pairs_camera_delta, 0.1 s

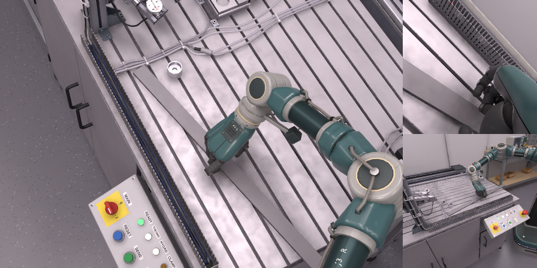R 55 65 1491, -6 44 89, -76 56 -33, 28, tips 16 17 107, 16 77 107, 6 43 74, -10 41 66, -22 40 60. Camera 1366, 6 -45 -89

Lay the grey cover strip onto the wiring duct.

position x=+0 y=+1 z=+5 grip=-1 thumb thumb_x=+0 thumb_y=+0 thumb_z=+0 index index_x=+0 index_y=+0 index_z=+0 middle middle_x=+0 middle_y=+1 middle_z=+0 ring ring_x=-1 ring_y=-1 ring_z=+0 little little_x=+0 little_y=+0 little_z=+0
